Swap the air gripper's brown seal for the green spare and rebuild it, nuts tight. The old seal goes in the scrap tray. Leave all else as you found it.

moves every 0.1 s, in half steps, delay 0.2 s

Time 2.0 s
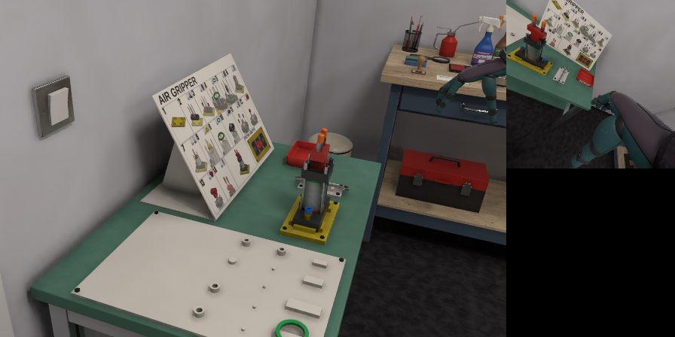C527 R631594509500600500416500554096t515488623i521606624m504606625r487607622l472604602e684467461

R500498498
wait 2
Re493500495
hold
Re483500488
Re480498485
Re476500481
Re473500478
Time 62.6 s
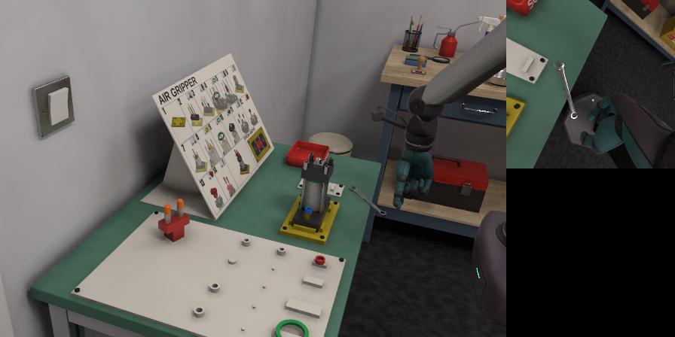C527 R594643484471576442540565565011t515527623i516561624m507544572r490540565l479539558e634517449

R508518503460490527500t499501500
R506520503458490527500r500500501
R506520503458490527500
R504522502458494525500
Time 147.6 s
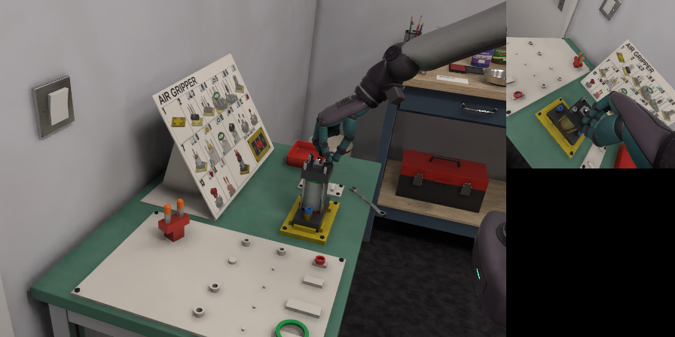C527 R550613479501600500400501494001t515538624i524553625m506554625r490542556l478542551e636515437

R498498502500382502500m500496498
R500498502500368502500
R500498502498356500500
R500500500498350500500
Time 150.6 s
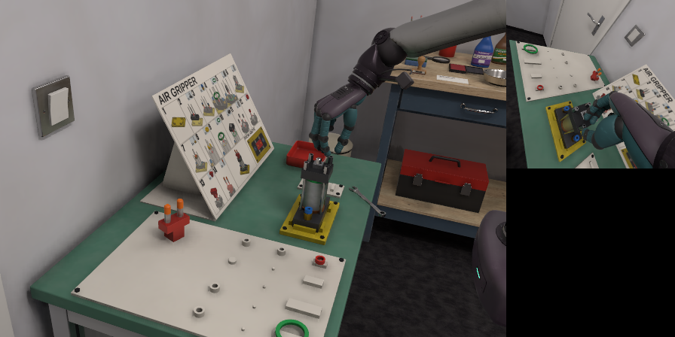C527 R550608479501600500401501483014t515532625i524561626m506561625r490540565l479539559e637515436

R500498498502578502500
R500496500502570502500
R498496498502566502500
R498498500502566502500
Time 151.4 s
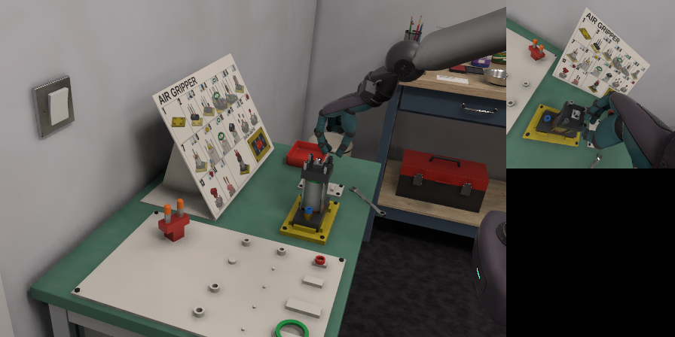C527 R550608479501600500424501564014t515532625i524561626m506561625r490540566l479539560e643514429

R500496502502594502500
R498496504502612502500
R498498504502628500500
R498498504502640500500
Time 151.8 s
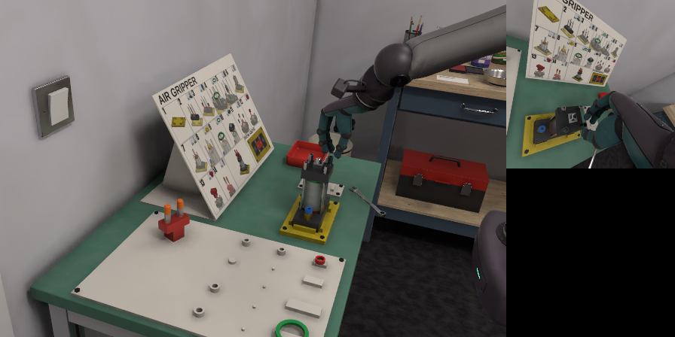C527 R550608478501600499460501592014t515532625i524561626m506561625r490540566l479539560e638515434

R500498502502648500500
R502500500502652498500e376540567
R502500498500652498500
R502506498500652498500
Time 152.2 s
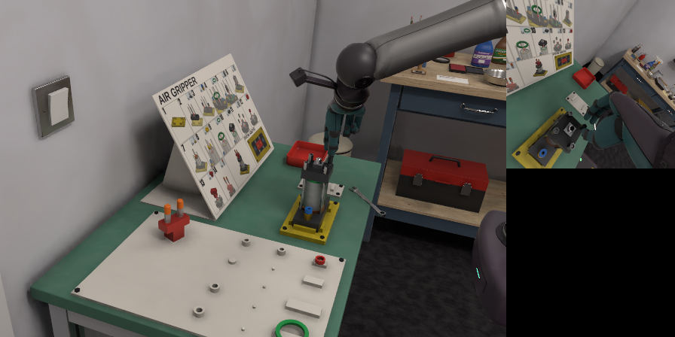C527 R550608479499600499534501594014t515532625i524561626m506561625r490540566l479539560e621518444

R504514501498652498500
R504522499498640498500
R504526501498622498500e431538515
R502522500498586498500e452526500
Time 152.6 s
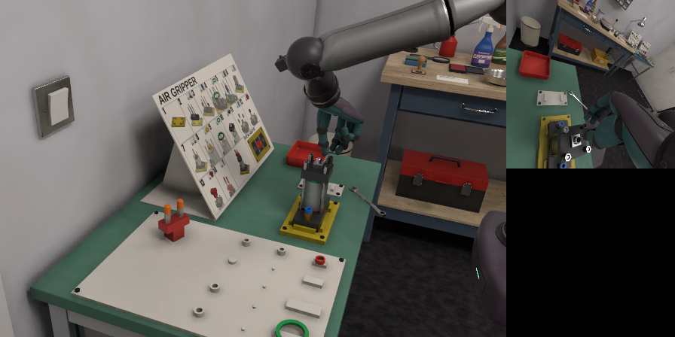C527 R550609479499600501592501539014t515532625i524561626m506561625r490540566l479539560e605526452

R500512500498550500500e471516492
hold
hold
R502500500
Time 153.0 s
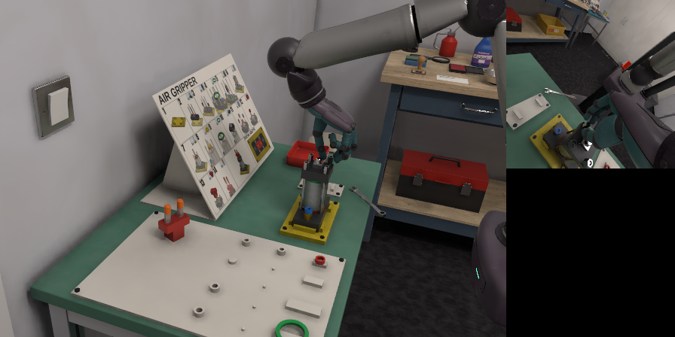C527 R550612479500600501600500494014t515532625i524561626m506561625r490540566l479539560e599529452

hold
hold
Rt500506500i500494500m500496501
hold
Ri500494500m500495500
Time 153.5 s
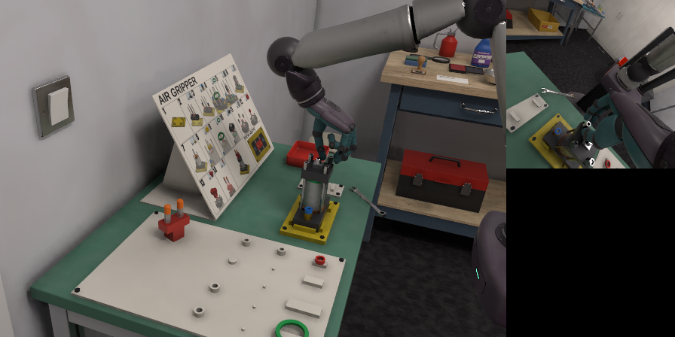C527 R550612479500600501600500492014t515532625i524561626m506561625r490540566l479539560e599529452

Rt500505500i500494500m500494500
Rt500503499i500498499m500498499
Rt501507497i499497498m500497498r500500499l500500499
Rt501511495i498496497m499495496r500500497l501500497
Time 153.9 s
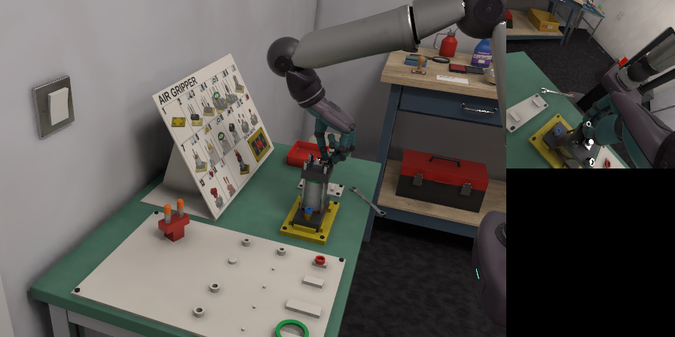C527 R550612479500600500600500492004t515537625i524555626m507556626r490540566l479539560e599529452

Rt501512496i499495498
R502498500500486500500t501510497r500500497
R504498499500444500500i499494498m500496499r500500497l501500497
R504500499498400500500m500497499
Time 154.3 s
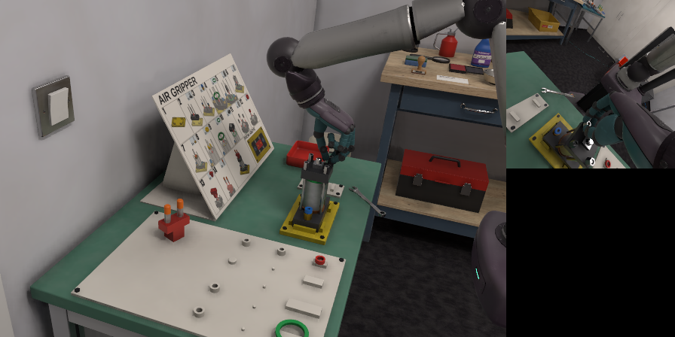C527 R549613479500600500600500492001t515539624i524555625m506555624r490540563l479539557e599529452

R504498499498368500500r500500497
R504498499500354498500t501510496r500500497l500500498
R504498501502348500500e593454464
R504498501502346500500
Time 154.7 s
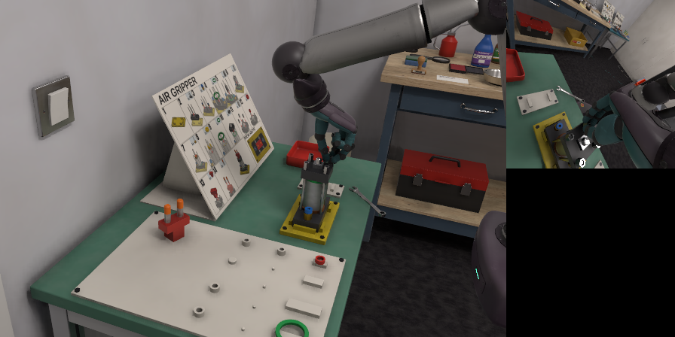C527 R550613479499600499590501543001t515539624i524554625m506555625r490540560l479539554e606524446

R504498501502346500500r500501498l500501498
R504498501502352500500
R504498501502364500500
R504498501502380500500
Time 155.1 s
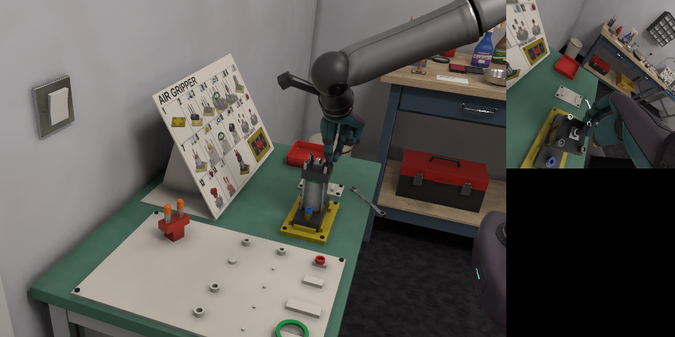C527 R550613479500600499529501596001t515539624i524554625m506554624r490540558l479540552e624517440

R504498501502398500500m500498499r499501499l500501499
R502498502502414502500
R502498502502426502500
R502498502500434502500r500502499l500501500
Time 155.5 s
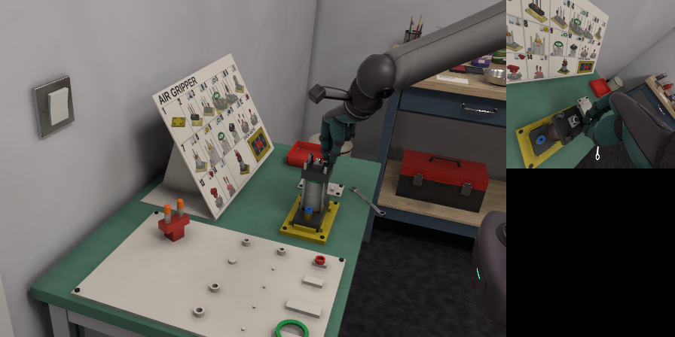C527 R550613479501600499465501593000t515539624i524554625m506554624r490541557l478541551e637515434

R502498502500440502500
R502498502500442502500
R502498502500442502500
R502498502502442500500
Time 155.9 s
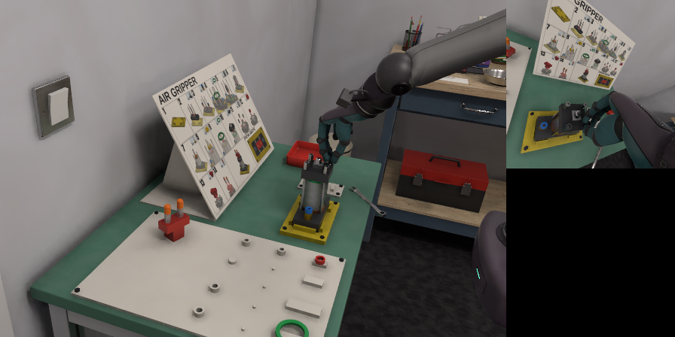C527 R550613479501600499433501574000t515539624i524554625m506555624r490543556l478542551e641515431

R501498504502442500500
R499498504502442500500
R499498504500442502500
R499498504500442502500
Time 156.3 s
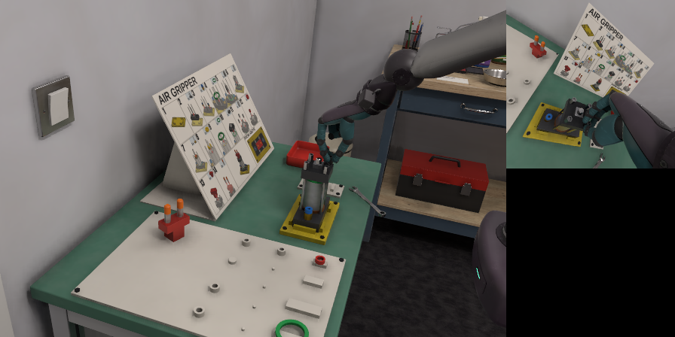C527 R551613479501600499413501550000t515539623i524554625m506555624r490543556l478542551e641515431

R500498502500442502500
R498498502500440502500
R498498502500438502500
R498498502500432502500
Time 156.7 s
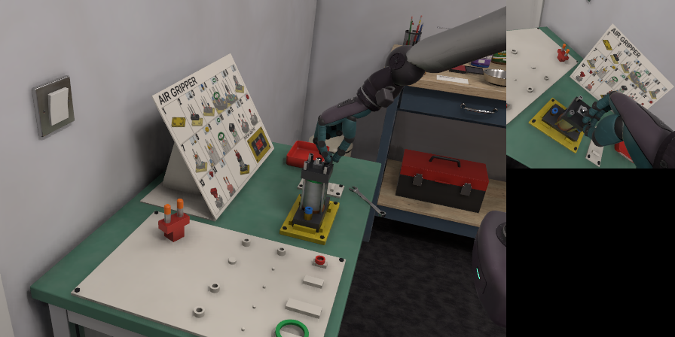C527 R551613479501600500402501521000t515539624i524554625m506555624r490543556l478542551e639515434

R500498502500422502500t500510497m501499500
R500500502500408502500
R500500502498390500500
R500500500498374500500e445528602
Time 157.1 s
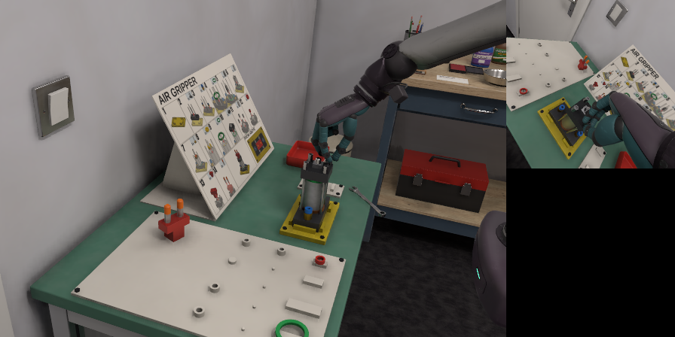C527 R550612479501600501401501483001t515539624i524554625m506555625r490543556l478542551e634516440

R500500500498362500500t502510497m499495498
R500500500498352500500
R500500500498348500500
R500500500498346498500
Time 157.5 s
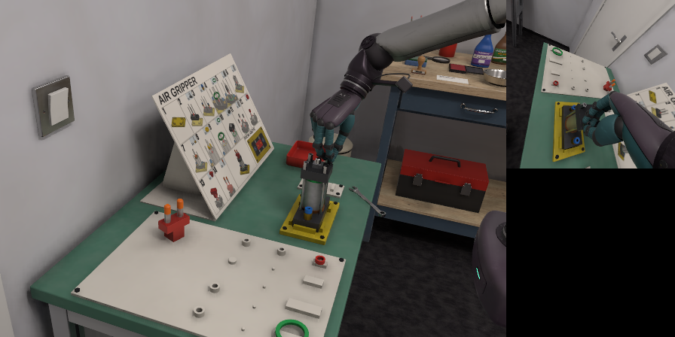C527 R550612480500600501434501425000t514539624i524554625m506554625r490543556l478542551e625520456

R500500500498346498500
R500500498498360498500
R500496498498402498500
R502494498500444498500
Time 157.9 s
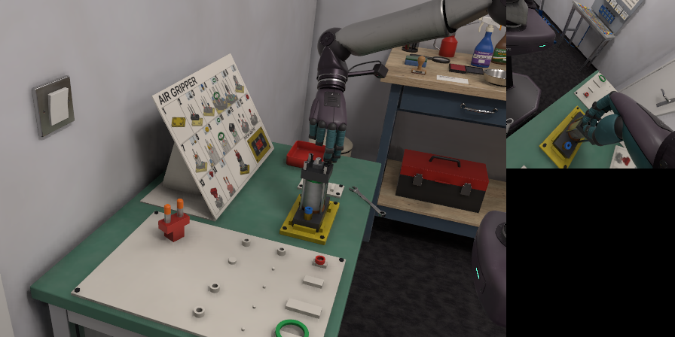C527 R550612480499600500511500401000t515539624i524554625m506554625r490543556l478542551e613529468

Rt500510496m500498498
hold
hold
R502498500500500498500t502509497m500496498
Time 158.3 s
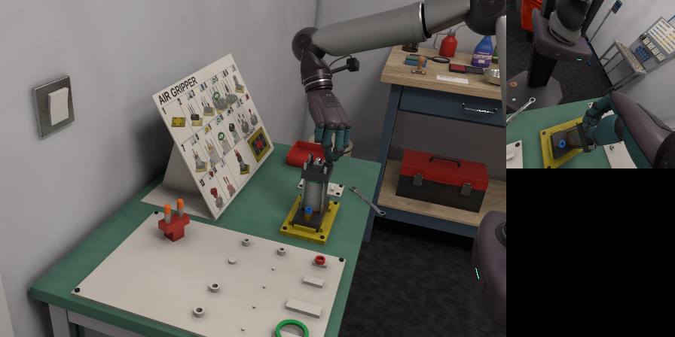C527 R550612480499600499543500410000t514540624i524554625m506555625r490543556l478542551e610531469

hold
hold
hold
R502488498
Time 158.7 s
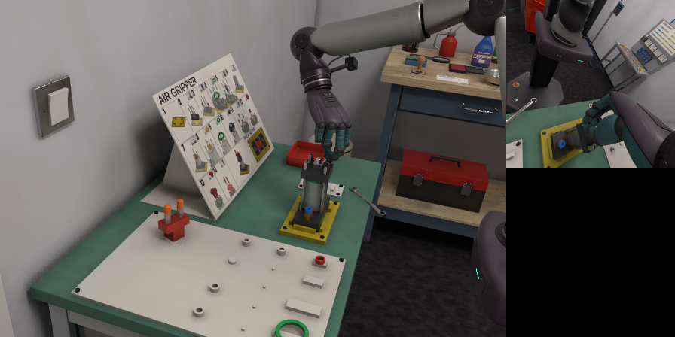C527 R550612480500600500543500410000t514540623i524554625m506555624r490543556l478542551e610531470

R502476498
R502464498
R502462500
R502470500
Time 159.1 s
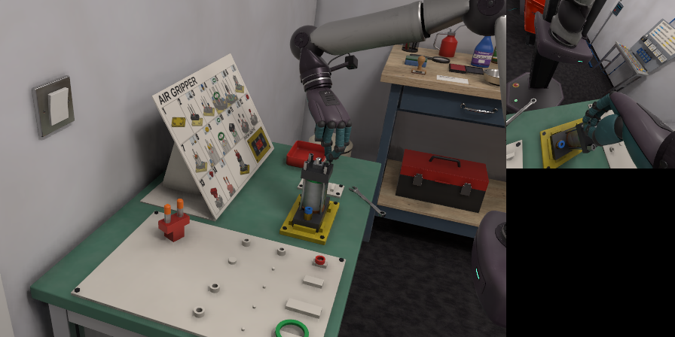C527 R550610479500600500543500410000t514540623i524554625m506555624r490543556l478542551e610530469

hold
hold
hold
hold
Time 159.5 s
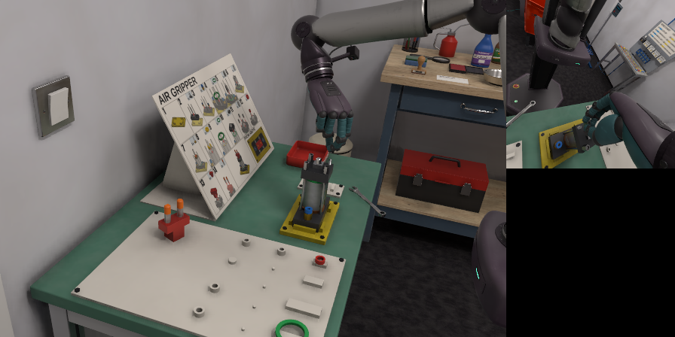C527 R550605479500600500543500410000t514540623i524554625m506555624r490543556l478542551e611530468

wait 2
R490498485
R474498466
R451498439
R434498417
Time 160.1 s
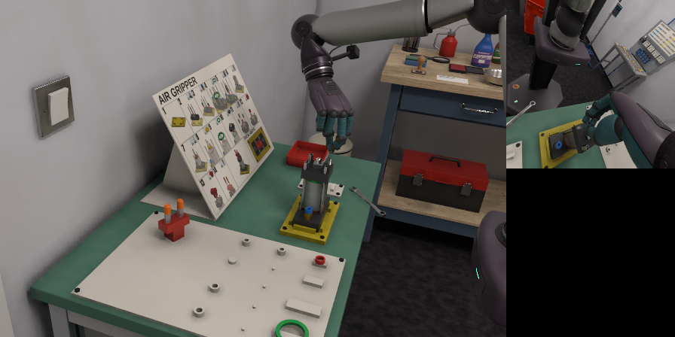C527 R549605479500600500543500410000t514540623i524554625m506555624r490543556l478542551e610530468

R424506401502496500500
R419518391502490500500
R420536389500480502500
R425552390500472502500
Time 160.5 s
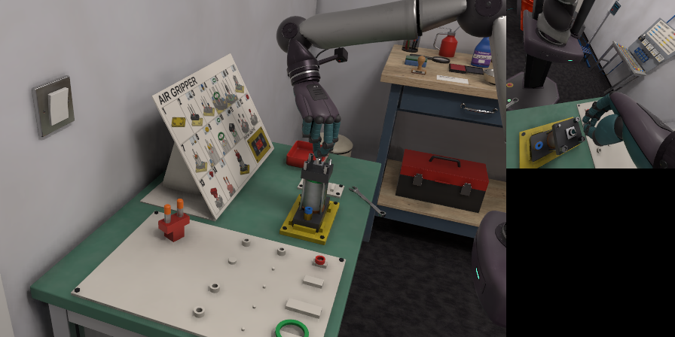C527 R538606466500600500544500410000t514540623i524554625m506555624r490543556l478542551e603532466

R429564392500466502500
R431570392500462500500
R433574395500462500500
R435576395500460500500
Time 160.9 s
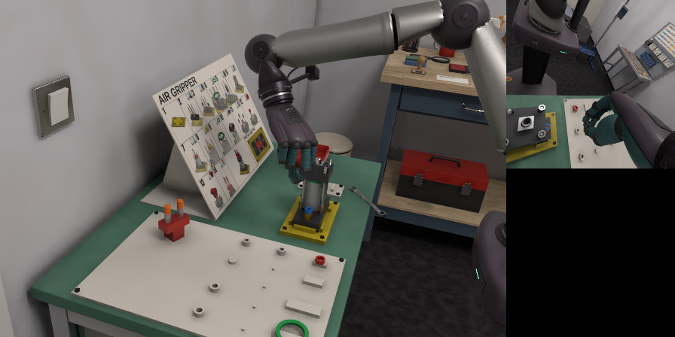C527 R526614449500600500557500418000t514540623i524554625m506555624r490543556l478542551e589540463

R435576397500462502500
R436578399500462502500
R447580412500468502500
R459584430500474502500
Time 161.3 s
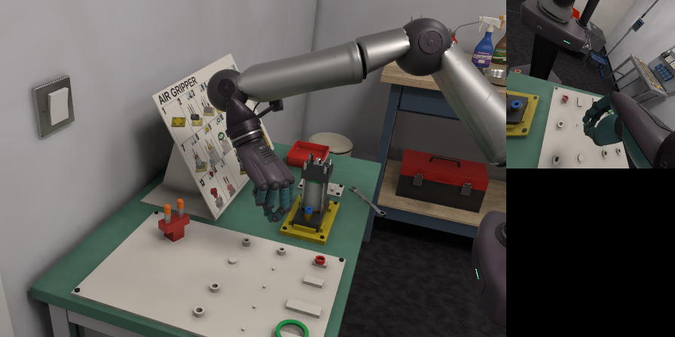C527 R514626432501600500573500432000t514540623i524554625m506555624r490543556l478542551e574553455

R475580456500482502500
R489572478
R497556492
R500538498
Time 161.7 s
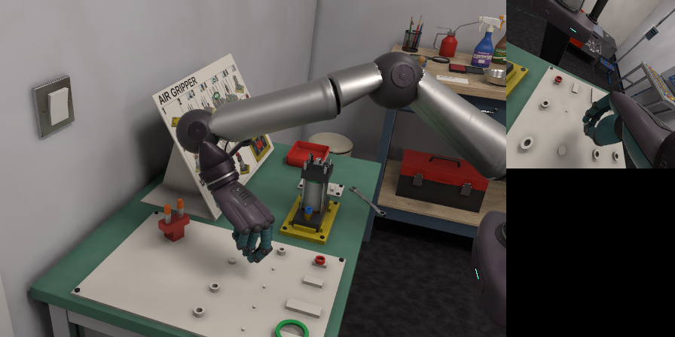C527 R508639422500600500582500443000t514540623i524554625m506555624r490543556l478542551e565564449

R502522500
hold
hold
hold
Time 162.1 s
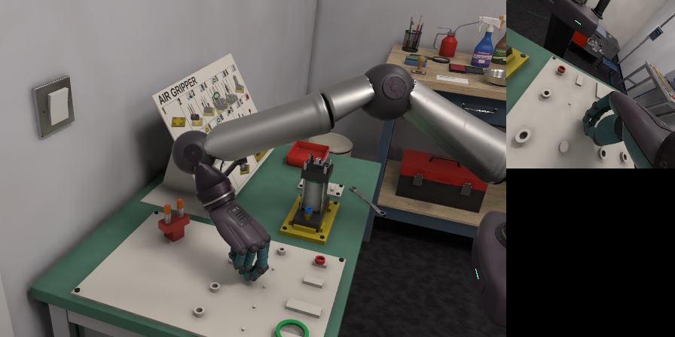C527 R507646421500600500583500444000t514540623i524554625m506555624r490543556l478542551e564566449

hold
hold
hold
R504498502
hold
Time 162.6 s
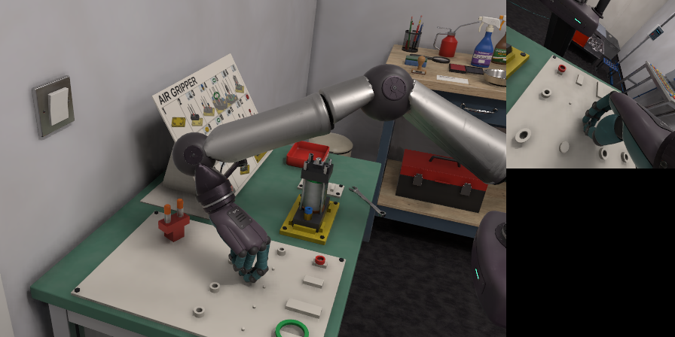C527 R507646421500600500583500444000t514540623i524554625m506555624r490543556l478542551e564566449

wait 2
Rt501507498i499496499m500497499
Rt500502500i500499500m500499500
Rt500499500i500501500m500501500
Rt500497500i500503500m500503500
Rt500495500i500505500m500505500
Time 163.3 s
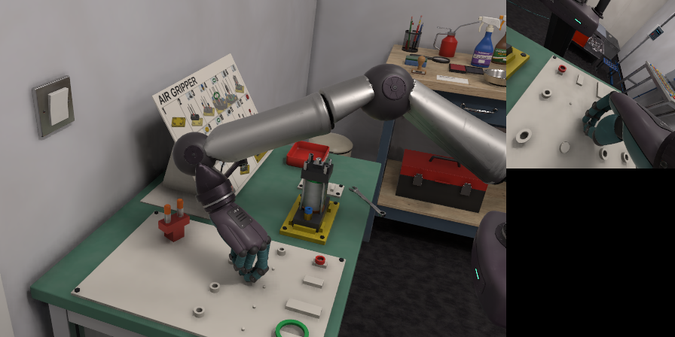C527 R507646421500600500583500444001t514539624i524555626m506555625r490543556l478542551e564566449

Rt501491500i500509499m500509500r500498504l500498504
Rm500508500r500499504l500499503
Ri499505500m500504500r500498507l501498506
Rl501500503
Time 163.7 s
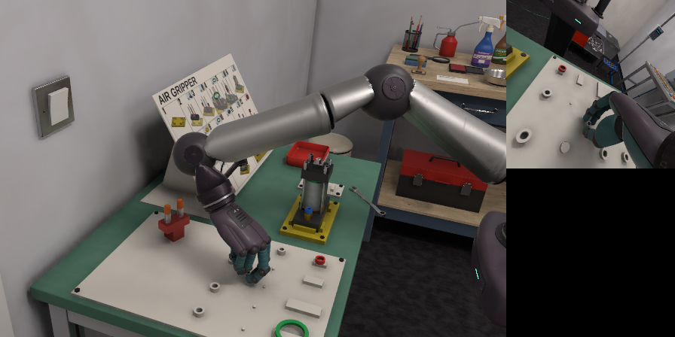C527 R507646421500600500583500444014t515533624i524562625m506562625r490542558l478541553e564566449

Ri500500501m500499501r500500504l500500503
Rt500500501r500500502l500500502
Rr500500502
hold
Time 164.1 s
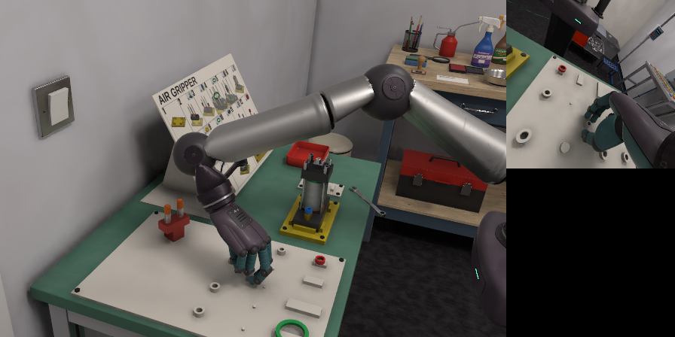C527 R507646421500600500583500444020t515529624i524565626m506564625r490541564l478540558e564566449

Rr500500502l501500501
hold
R502496502t500502500i500499500m500499500l501499501
R502478502t500506498i499496499m500497499r500500499l500499500
R503458504500506500500t500501500i500499500m500499500r500499500l500499501
R508434513500530500500t500505499i499497499m500498499r500500499l500500499e525456513
R513418526500558500500t501507498i500497499m500497499r500500497l500501498
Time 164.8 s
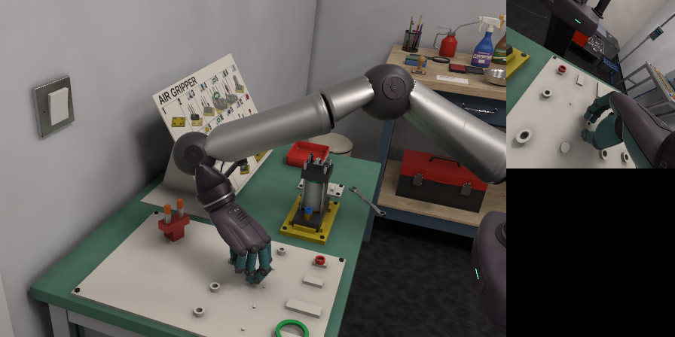C527 R507644421500600500583500444015t515533624i524562625m506563625r490541566l479539559e565565449

R521404539500590500500t500499500i500501500m501500500r500500501l500501500
R528398548498610500500i500500501m500500501r500500501l500500501
R533400555498624500500i500501501m500501501
R537404559498630500500t500498501
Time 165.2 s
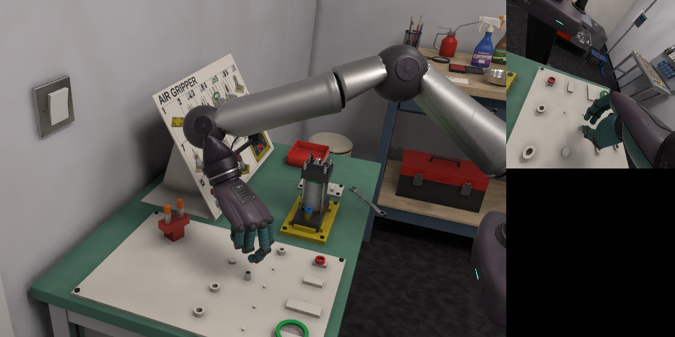C527 R509632425500600501560501420011t515536623i524561625m506561625r490540565l479540558e575551456

R544418566498632500500
R553432575498632500500
R560444584500632500500
R563452589500632500500
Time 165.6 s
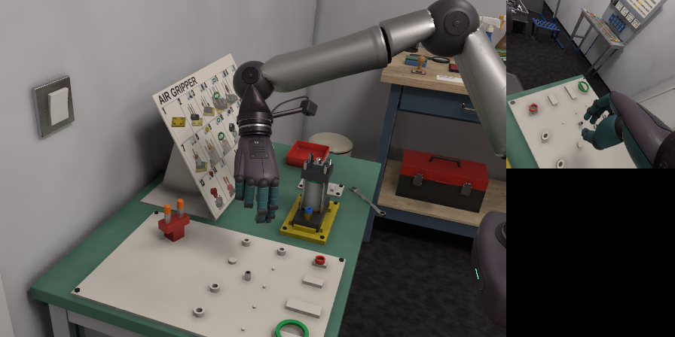C527 R515617434500600500494500400015t515532624i523561626m506562625r490540566l478539559e598532459

R567456591500632500500
R567460589500632500500
R569462588500632500500
R566464581502630502500
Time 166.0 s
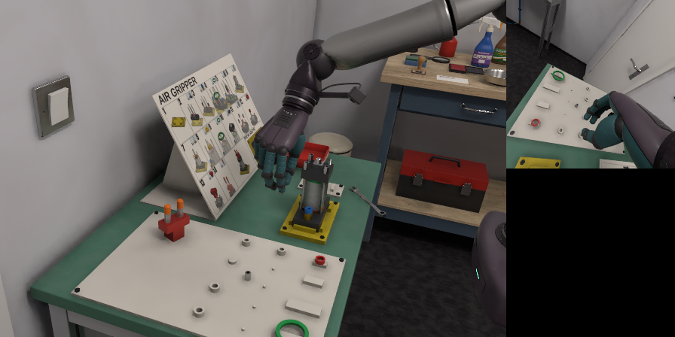C527 R524610448501600500429501430015t515532625i523561626m506562625r490540566l478539559e621519448

R553472559502616502500
R536482535502598502500
R522490517502586500500
R513494508502578500500
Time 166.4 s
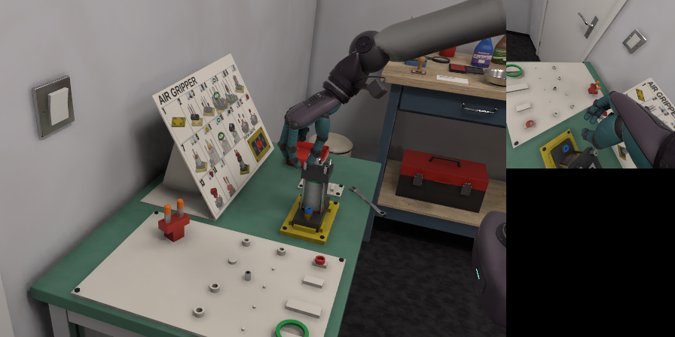C527 R534605460501600500400501492015t515532625i523561626m506562625r490540566l478539559e636515435

R511496505502576500500
R509496505502574502500
R511496505502576502500
R511498505502584500500
